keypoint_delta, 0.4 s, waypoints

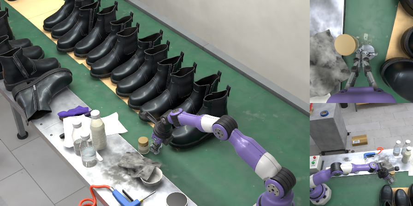R -51 1389 1366, -25 94 23, 67 0 74, 1. Camera 1402, -2 65 76, 100 4 0

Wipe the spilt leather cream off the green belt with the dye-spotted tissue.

R492500521503500505498500498
